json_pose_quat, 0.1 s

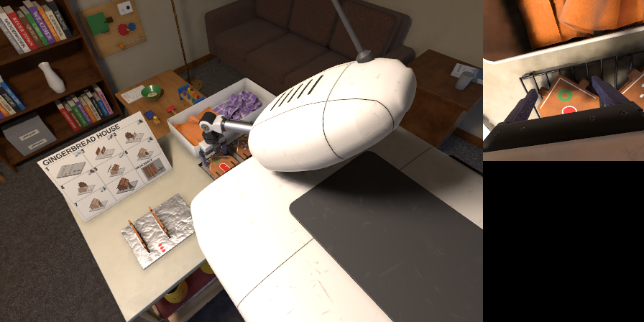R 764 -101 838, 0 0 -100, 10 -100 0, 105. Base. Camera -4 247 1816, 53 -34 -77, -58 -81 -4
{"arm": {"position": [0.764, -0.101, 0.838], "rotation": [0.001, -0.999, -0.049, 0.001], "gripper": 0.105}, "base": [0.000, 0.000, 0.000]}

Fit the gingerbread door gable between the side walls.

{"arm": {"position": [0.763, -0.101, 0.835], "rotation": [0.001, -0.999, -0.049, 0.000]}}
